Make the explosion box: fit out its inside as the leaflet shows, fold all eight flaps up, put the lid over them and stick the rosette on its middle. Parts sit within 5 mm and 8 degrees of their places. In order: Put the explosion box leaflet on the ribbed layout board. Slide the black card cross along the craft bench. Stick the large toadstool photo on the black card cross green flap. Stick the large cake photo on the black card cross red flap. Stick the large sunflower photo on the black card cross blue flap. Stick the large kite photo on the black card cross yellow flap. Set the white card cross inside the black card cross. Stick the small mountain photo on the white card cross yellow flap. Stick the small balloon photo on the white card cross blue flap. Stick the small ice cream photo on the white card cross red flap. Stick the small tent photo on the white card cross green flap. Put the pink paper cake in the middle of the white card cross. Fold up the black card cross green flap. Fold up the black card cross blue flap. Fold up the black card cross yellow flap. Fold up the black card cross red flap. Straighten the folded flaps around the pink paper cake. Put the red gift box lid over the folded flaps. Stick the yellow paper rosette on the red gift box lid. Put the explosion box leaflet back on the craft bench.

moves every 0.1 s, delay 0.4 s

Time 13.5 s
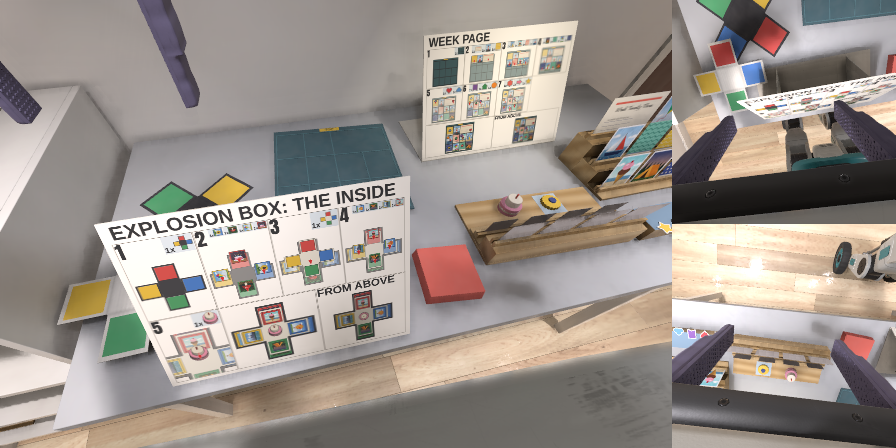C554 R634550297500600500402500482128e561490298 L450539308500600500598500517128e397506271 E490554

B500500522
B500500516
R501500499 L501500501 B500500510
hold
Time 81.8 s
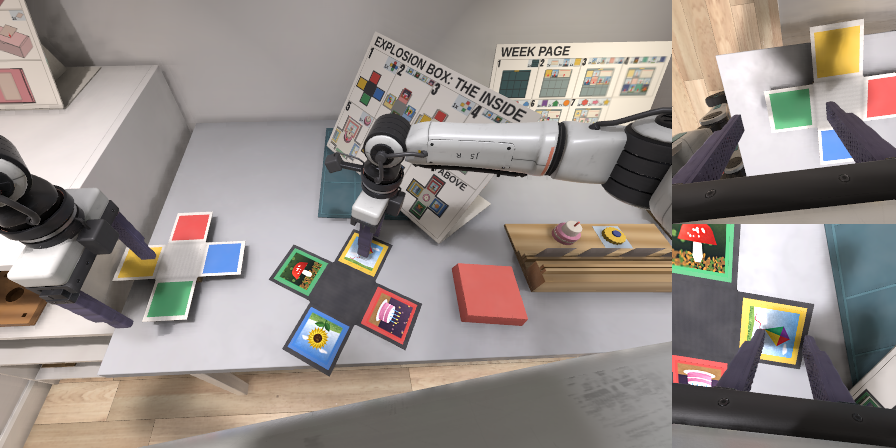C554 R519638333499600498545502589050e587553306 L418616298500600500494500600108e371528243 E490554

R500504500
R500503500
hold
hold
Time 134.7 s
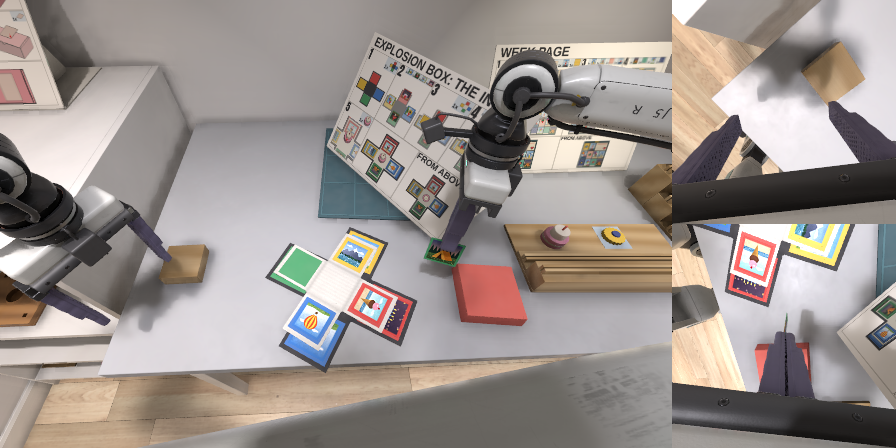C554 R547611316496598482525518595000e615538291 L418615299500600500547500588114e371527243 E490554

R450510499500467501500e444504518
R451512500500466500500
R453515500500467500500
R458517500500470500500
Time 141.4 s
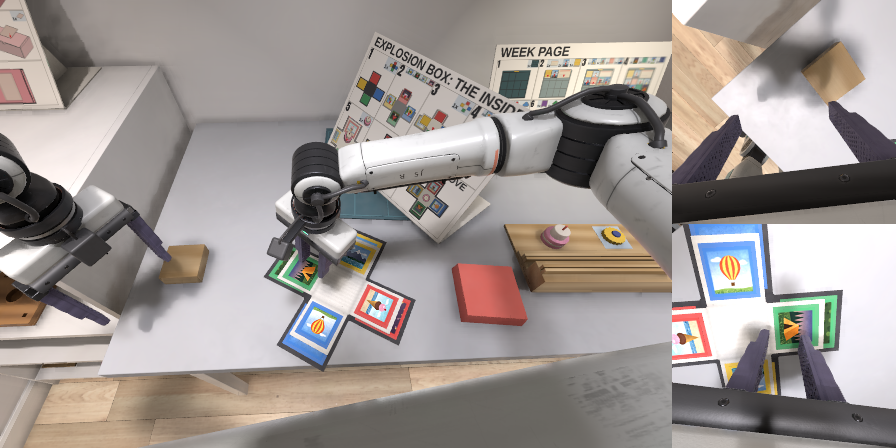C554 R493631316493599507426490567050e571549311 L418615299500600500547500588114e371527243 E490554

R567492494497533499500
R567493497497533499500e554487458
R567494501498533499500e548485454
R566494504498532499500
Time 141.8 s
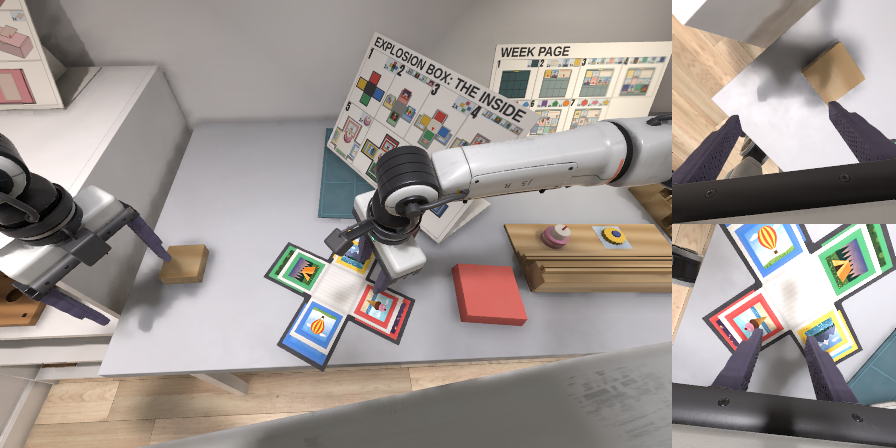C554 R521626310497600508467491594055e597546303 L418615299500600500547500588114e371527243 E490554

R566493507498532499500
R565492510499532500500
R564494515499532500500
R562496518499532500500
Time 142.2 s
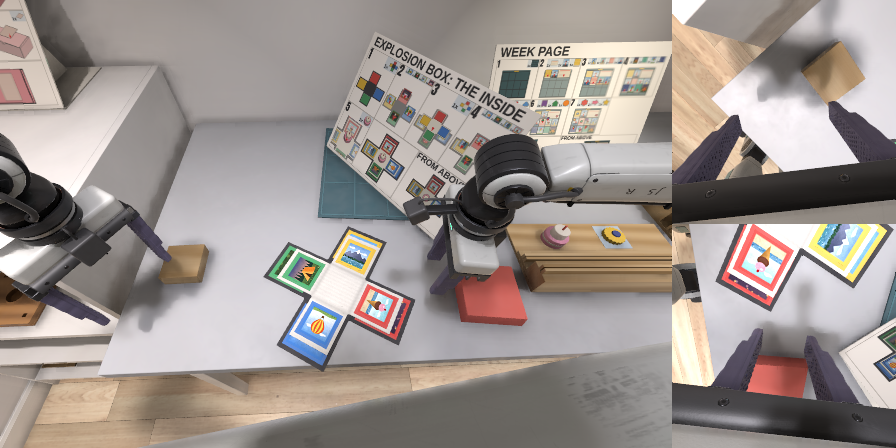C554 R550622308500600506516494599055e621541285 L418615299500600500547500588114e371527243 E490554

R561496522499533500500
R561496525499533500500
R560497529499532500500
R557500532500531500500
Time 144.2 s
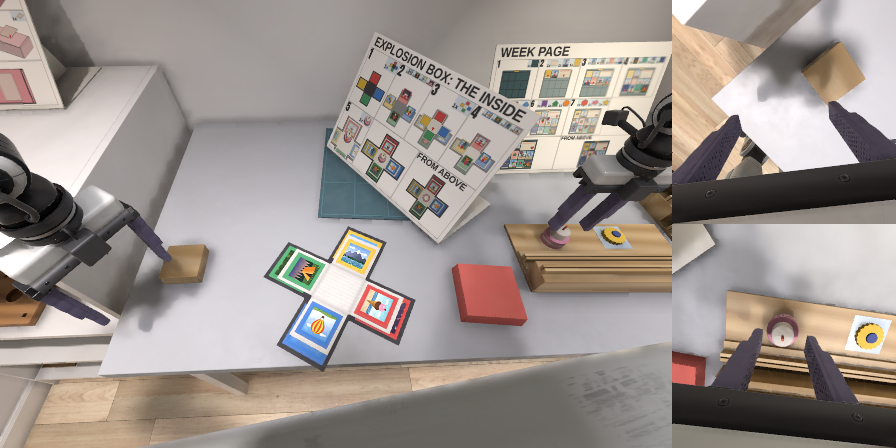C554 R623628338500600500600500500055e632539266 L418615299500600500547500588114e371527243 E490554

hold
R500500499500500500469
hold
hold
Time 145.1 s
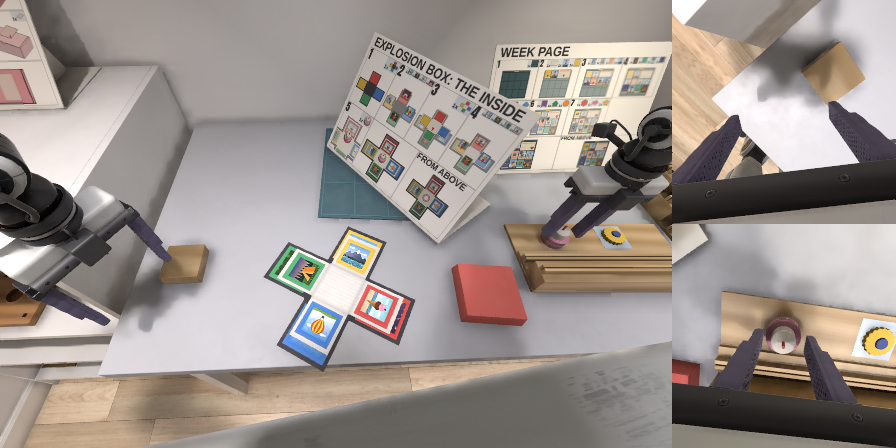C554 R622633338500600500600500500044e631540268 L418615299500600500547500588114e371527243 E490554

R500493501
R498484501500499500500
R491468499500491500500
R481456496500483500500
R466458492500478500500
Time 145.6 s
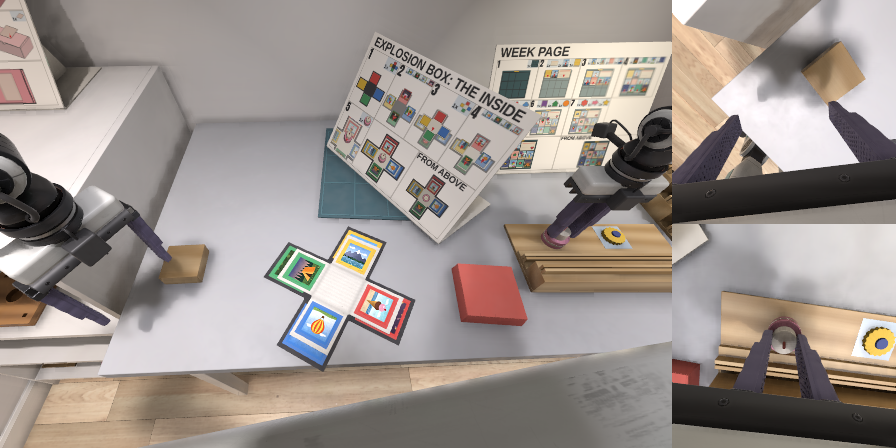C554 R623633338500600499600500500030e631540268 L418615299500600500547500588114e371527243 E490554

R452468489499476500500
R443479487499475500500
R438488487499474501500
R437494486499474501500
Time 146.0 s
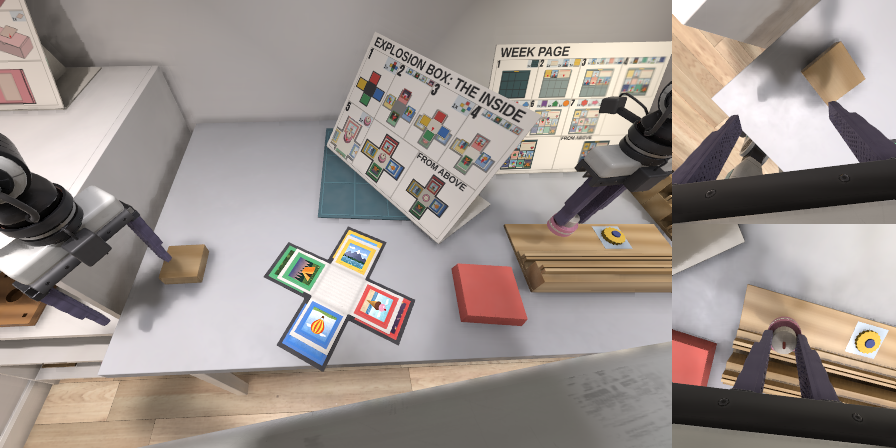C554 R617618337501600501599499517030e633537265 L418615299500600500547500588114e371527243 E490554

R437498485499474501500e489498524
R437501485499474500500
R438501487499475500500
R438504488499475501500
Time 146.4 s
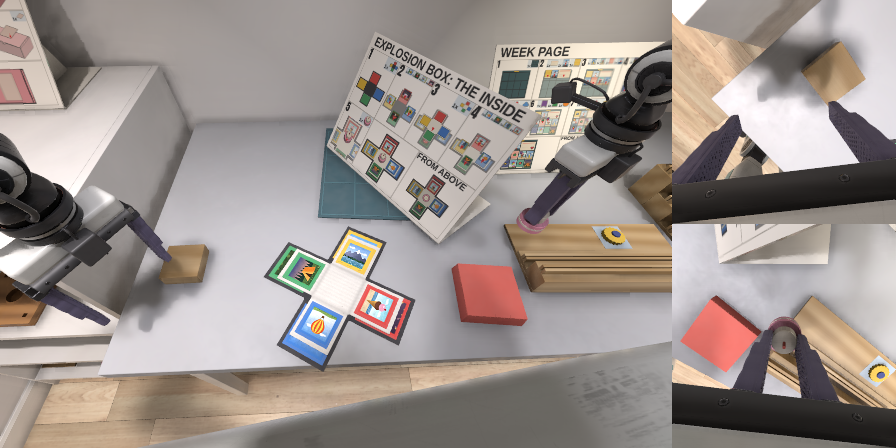C554 R592609331501600501585499553030e632536267 L418615299500600500547500588114e371527243 E490554

R437507488500475501500
R437508486500475501500
R438507486500474501500e462503536
R439509485500474501500
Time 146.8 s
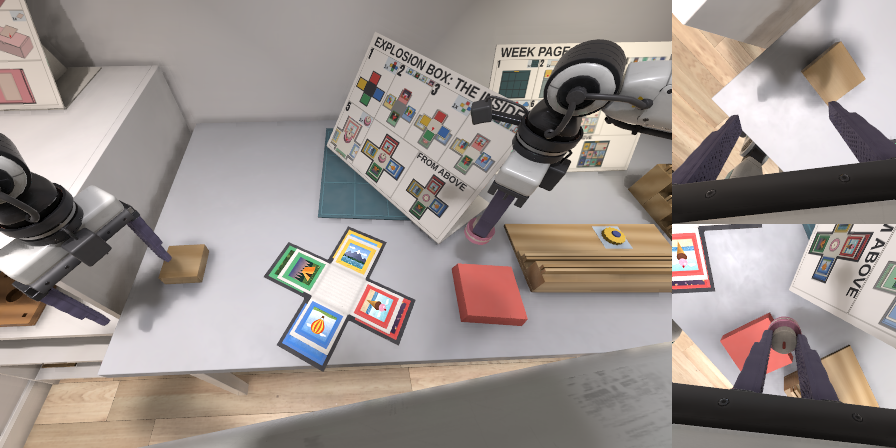C554 R565609325502600500558499581030e626536279 L418615299500600500547500588114e371527243 E490554

R440512485500475501500
R440516485499475501500
R442518487500475501500
R449520488500478501500
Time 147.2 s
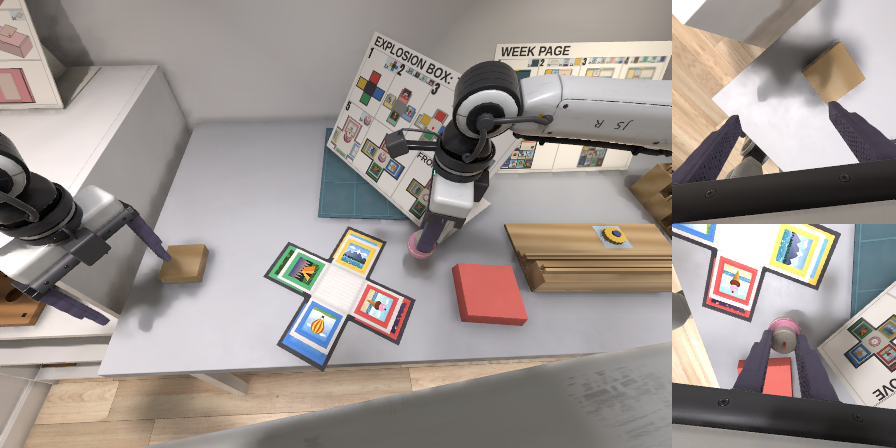C554 R537612319501600500523499597030e611538295 L418615299500600500547500588114e371527243 E490554

R459520491500481501500
R475519495500488501500
R490516498501494501500
R498509500
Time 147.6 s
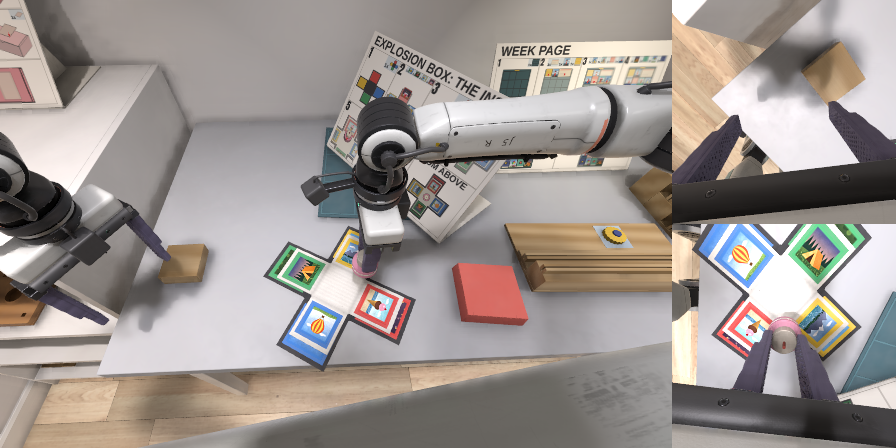C554 R512619313501600500485500599030e589542307 L418615299500600500547500588114e371527243 E490554

R500503500
hold
hold
R501506499
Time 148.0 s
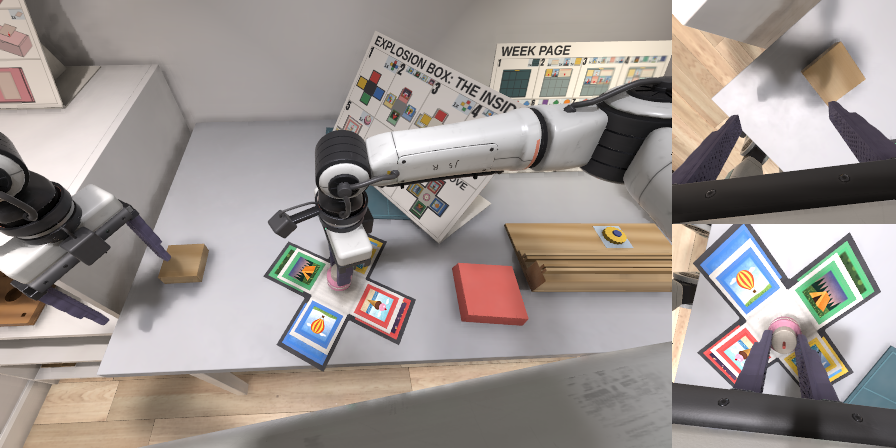C554 R503627311500600500469500595030e577547310 L418615299500600500547500588114e371527243 E490554

R501512498
R500512498
R499507499
R500504500
R500503500
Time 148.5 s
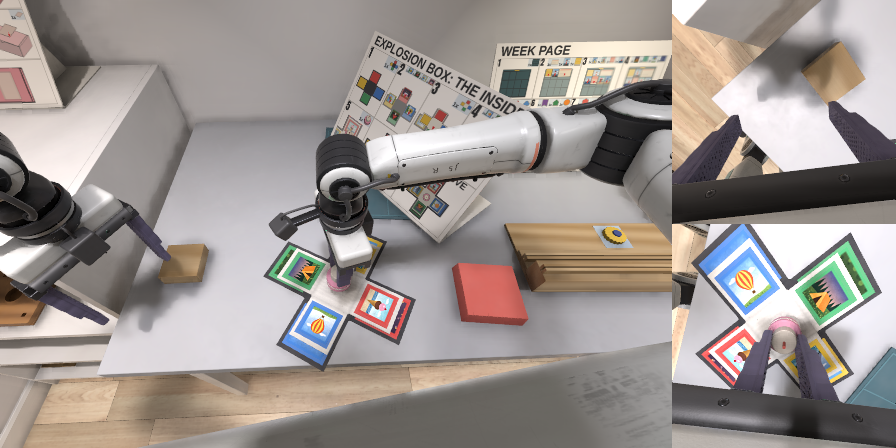C554 R503628311500600500469500595030e577548310 L418615299500600500547500588114e371527243 E490554

R500503500
R500503500
hold
R500501500500500500515
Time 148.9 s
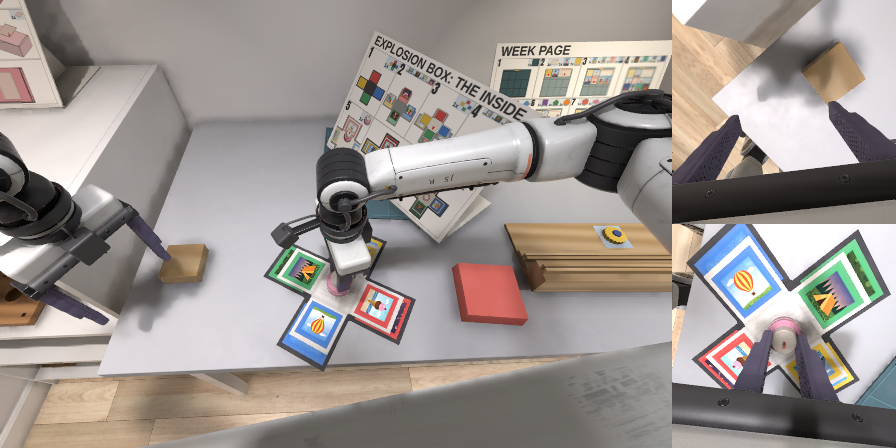C554 R503632310500600500469500595030e577550310 L418615299500600500547500588114e371527243 E490554

hold
hold
hold
hold
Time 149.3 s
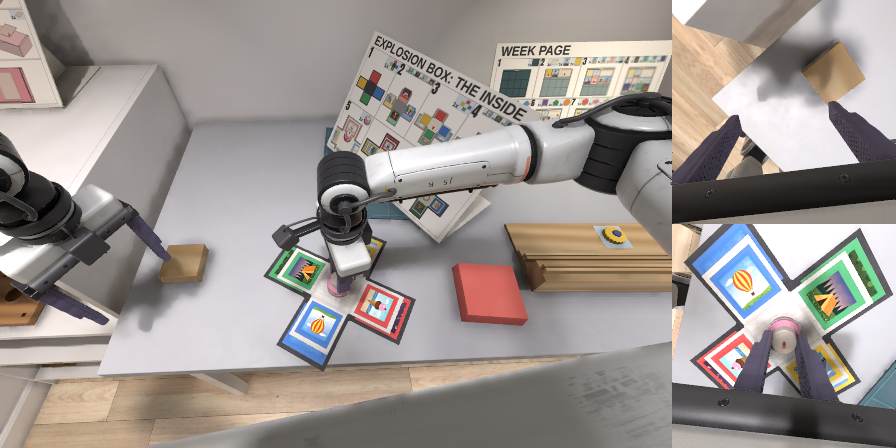C554 R503633310500600500469500595030e577551309 L418615299500600500547500588114e371527243 E490554

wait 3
R500494500 L514500506
R500487500500500500460 L529502513e514494529
R501480501499500501460 L544506521
R500478500498500504460 L553510526500499500500
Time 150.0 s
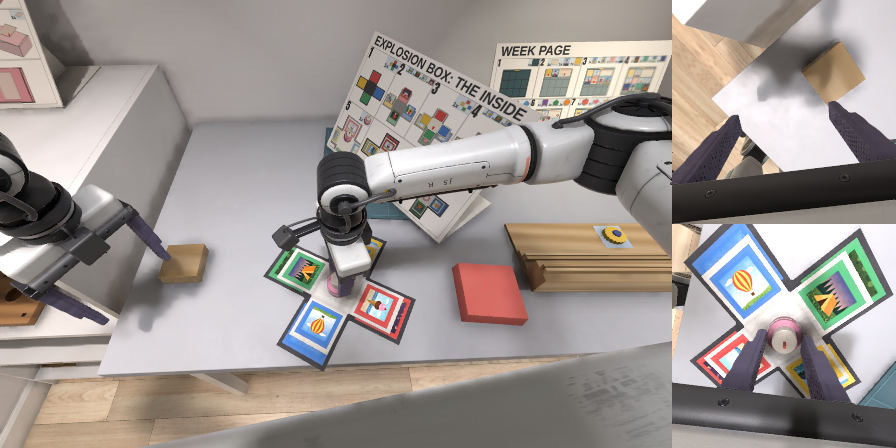C554 R503633310500600500469500595045e576551309 L418615299500600500547500588114e371527243 E490554

R500483500496500513500 L557513528
R501490501493500522473 L557514528
R503496500491500526500 L557516526e545509541
R503498501491500526500 L555519525e549511537
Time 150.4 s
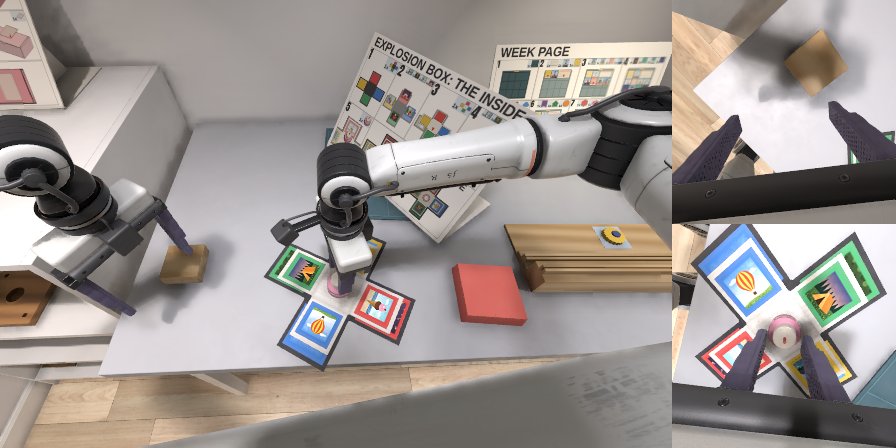C554 R503629310500600500470500595045e577549310 L429617304500600500547500588114e377526255 E490554

R502499501492500524500 L547521523
R503501502494500520500 L538522519501499499500
R506506503497500512500 L525522513
R507511503499500505500 L513520508
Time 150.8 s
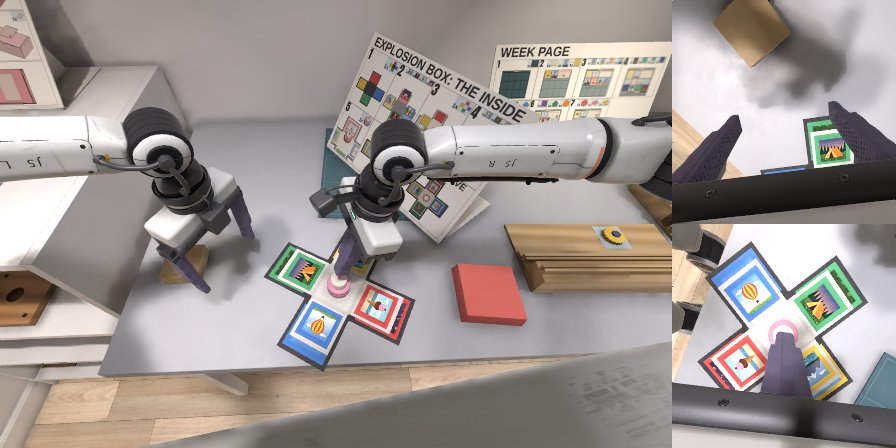C554 R503624310472596491469500595000e595551303 L453623316499600499546501589114e396530276 E490554

R504508501 L504512504
R502503500
hold
hold
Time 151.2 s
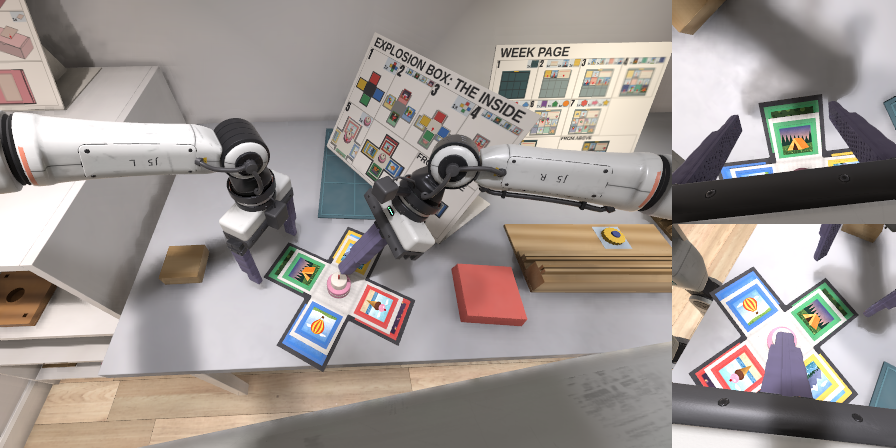C554 R505625311447583483469500595000e609556293 L470632324500600499545501589114e412537285 E490554

R500507500 L500506501
R500513501 L499511502
R500514501 L500513502
R500511501 L500512501
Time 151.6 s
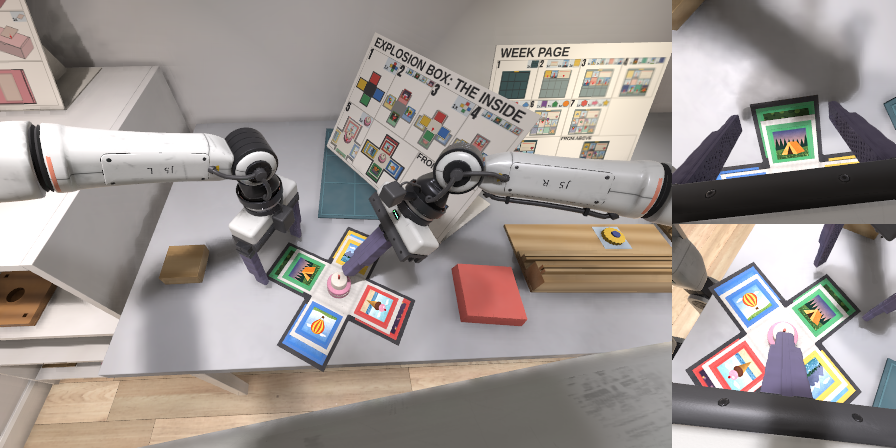C554 R506627311446582483469500595000e610557292 L472635325500600500546500589114e414539286 E490554

R501509500 L501510500
R501506500 L500507501
R501507500
hold
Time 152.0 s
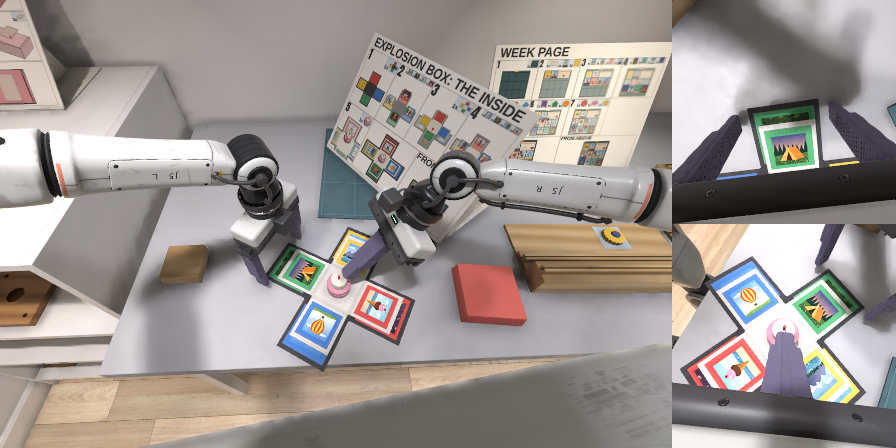C554 R506631312446582483469500595000e609558292 L472639326500600500546500589114e415541286 E490554

L500501500500500500480
hold
hold
hold
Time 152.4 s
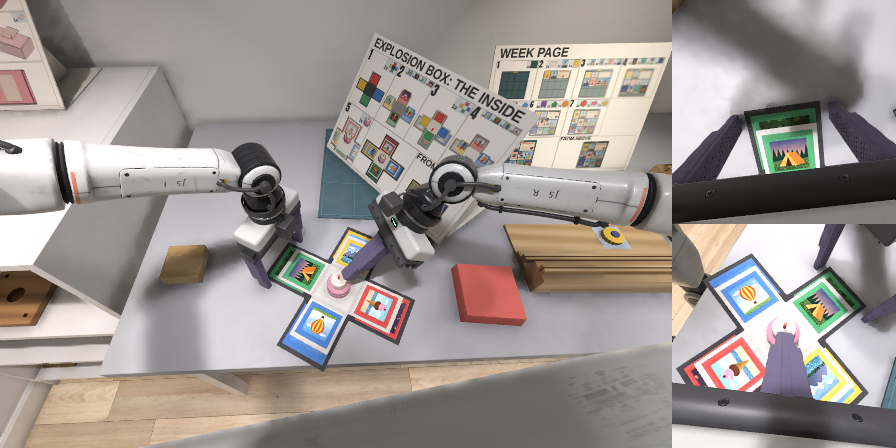C554 R506632312445582483469499595000e609559292 L472642326500600500546500589114e416543287 E490554

hold
hold
hold
hold
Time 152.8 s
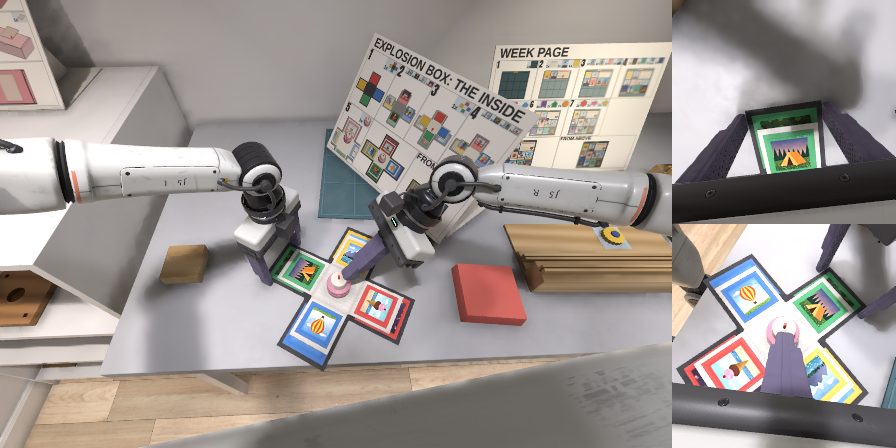C554 R506632312445581483469499595000e609559292 L472642326500600499546501589097e416543287 E490554

L500497501
L500492501
L501486500
L502481500
L506474498
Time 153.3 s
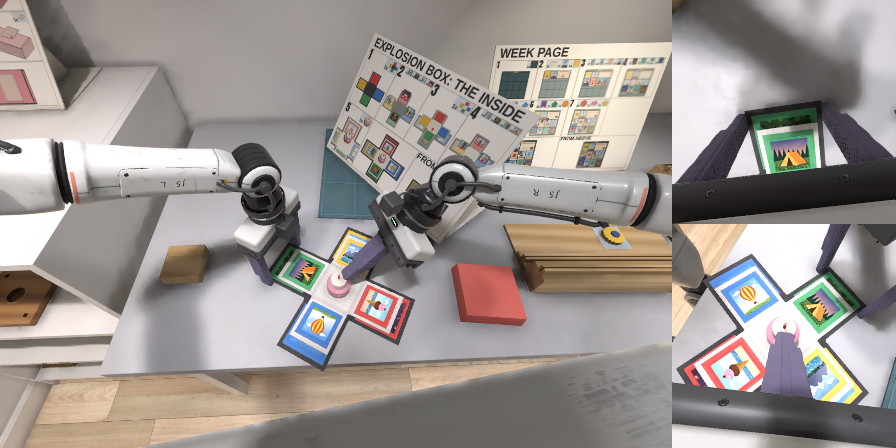C554 R506632312445581483469499595000e609559292 L472642326500600500546500589097e416543287 E490554

L510470496
L516470493498500496500
L522472490495500491500
L529475486493500486500
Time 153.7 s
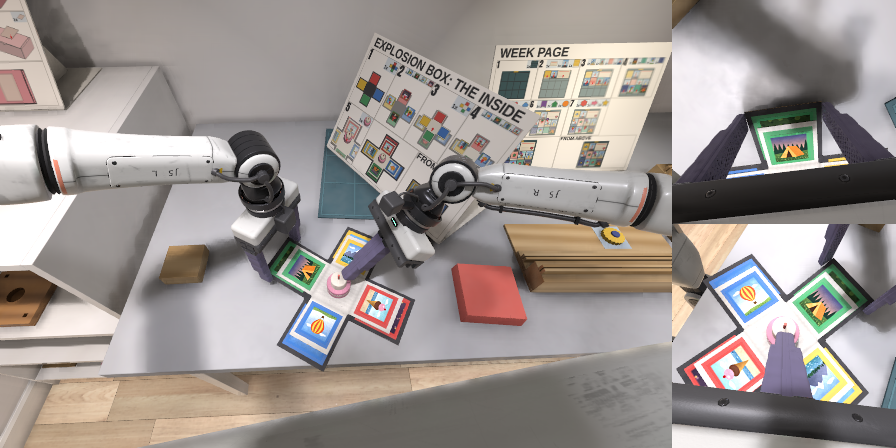C554 R506632312445581483469499595000e609559291 L472635325500600500546500589097e415540287 E490554

L534480484492500484500
L536487483492500484500
L535495483492500485500
L531502485493500486500
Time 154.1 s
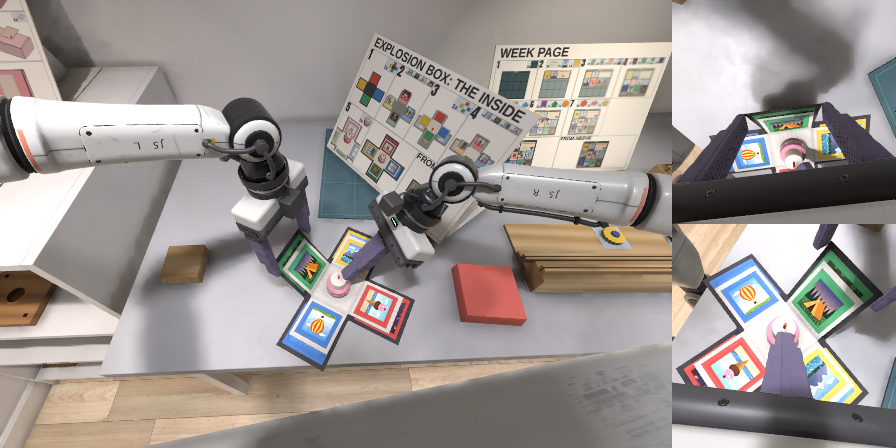C554 R506632312445581483469499595000e609559291 L480623321509599495545500589097e414535286 E490554

L526505488494500488500e501517499
L519507491496500491500e501514499
L512508494497500494515e502510500
L506506498
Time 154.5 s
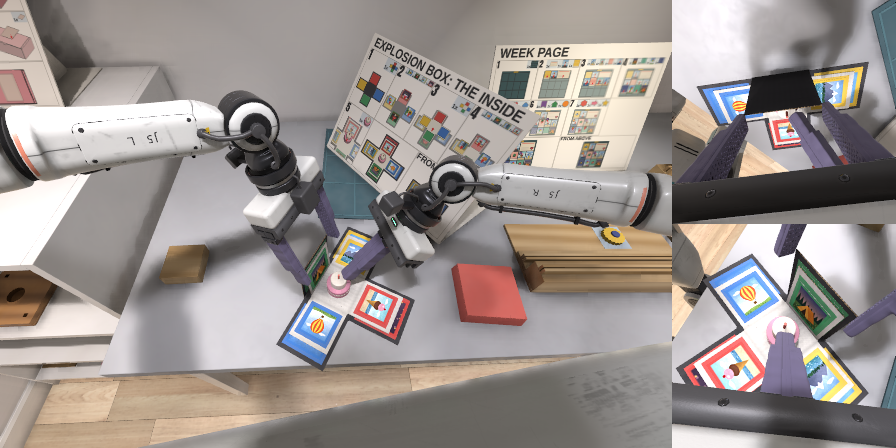C554 R506632312445581483469499595000e609559292 L495618314531594484545500589097e412539286 E490554

L501504500
hold
hold
hold
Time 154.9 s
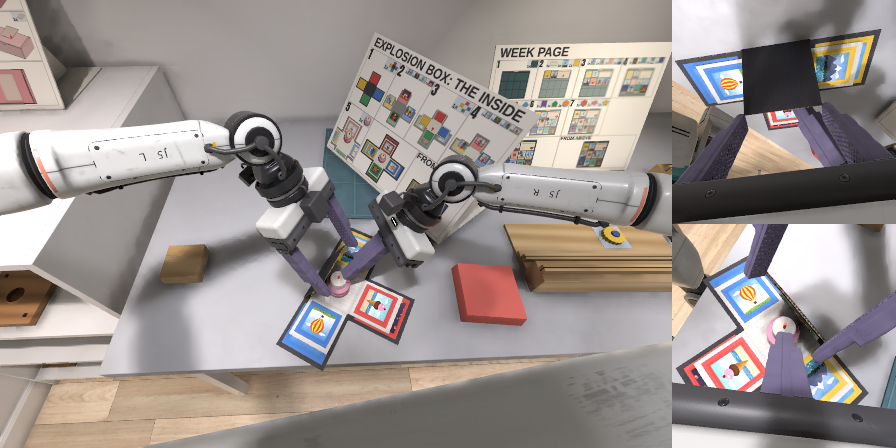C554 R506632312445581483469499595000e609559292 L503619310542588478545500589097e412544285 E490554

L499499501
L497492502
L494483503500498500505
L490478498501488503500
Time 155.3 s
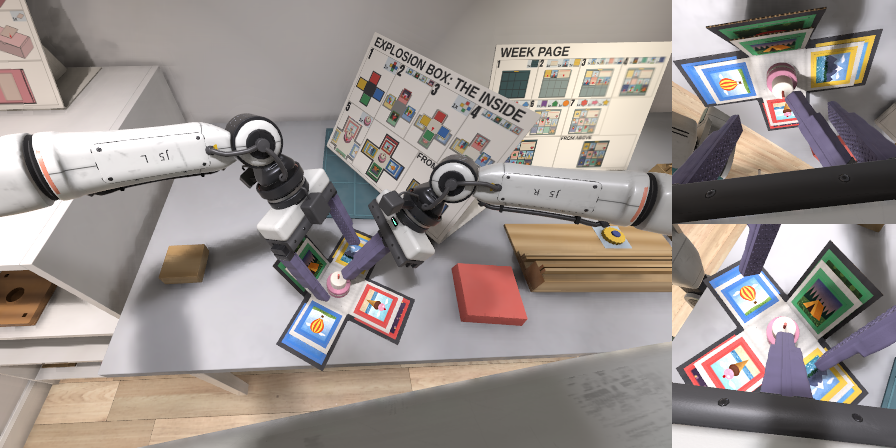C554 R506632312445581483469499595000e609559291 L503620310542588479545500589112e412545285 E490554

L486477491502477507500
L485483481502472509500
L486490473501471509496
L487499470500470509500
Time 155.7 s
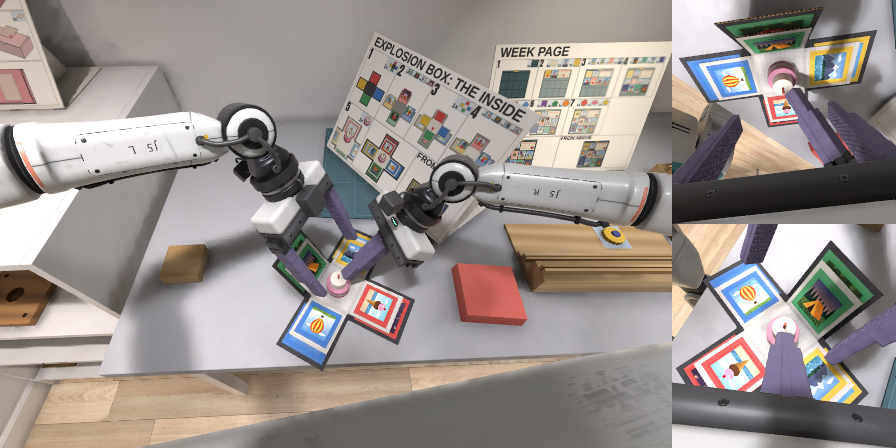C554 R506632312444581483469499595000e609559291 L501615310542589480542500591112e411543285 E490554

L487506469499469510500
L488513470497470510507
L490519473496470509500
L491525476495469508500
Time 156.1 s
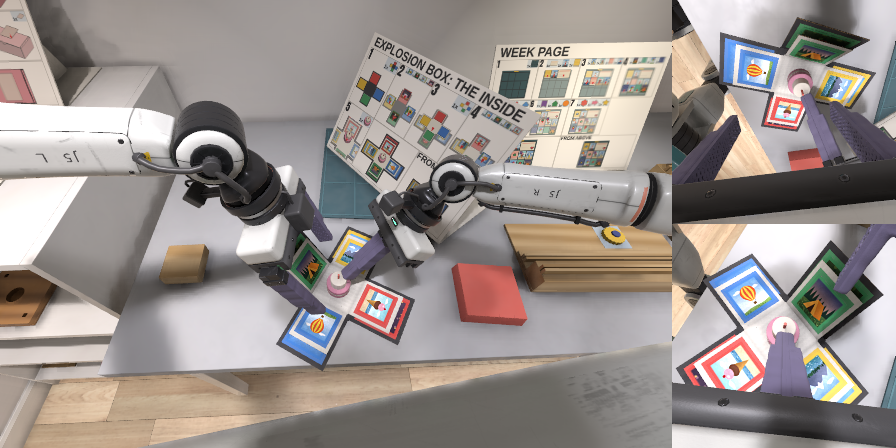C554 R506632312445581483469499595000e609559292 L495608301534594500502500600117e402530280 E490554

L492529480495469508500
L493532484494470508500e524516513
L495534487493470507500
L496535491493471506500
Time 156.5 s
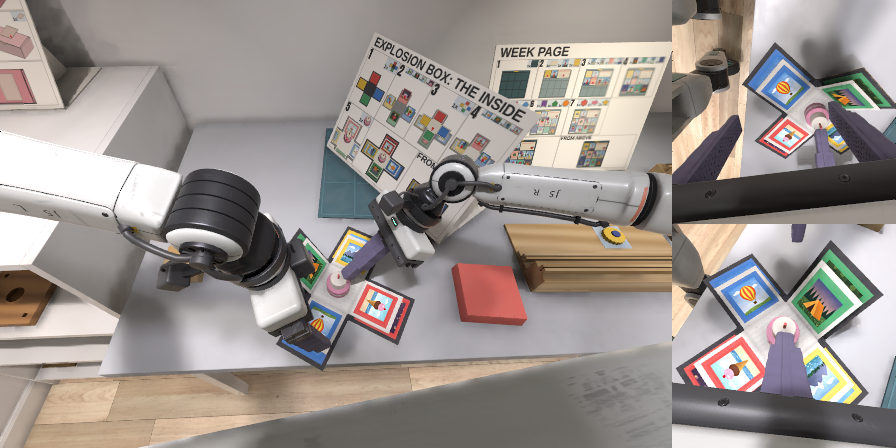C554 R506632312445581483469499595000e609559292 L490615288519598509457500590114e405524282 E490554

L497535495493474505500
L499529499496484503500
L500522500
L500514500
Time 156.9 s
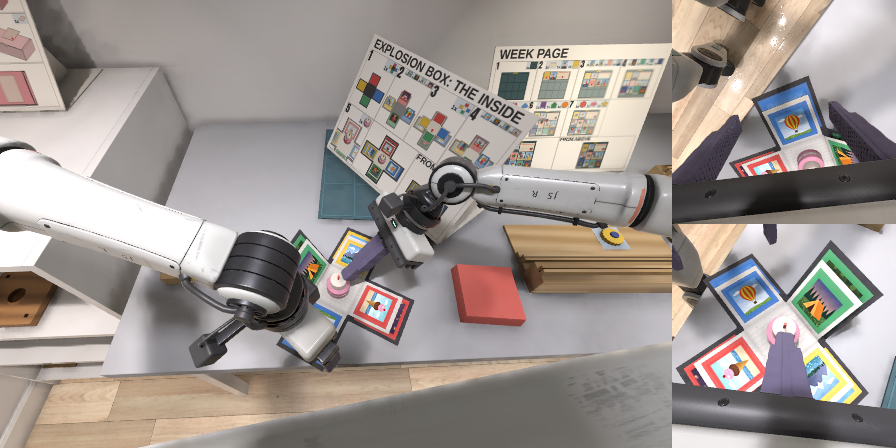C554 R506633312445581483469499595000e609559292 L487630281504600504422501562114e415532287 E490554

L499508500500500499480
hold
hold
hold
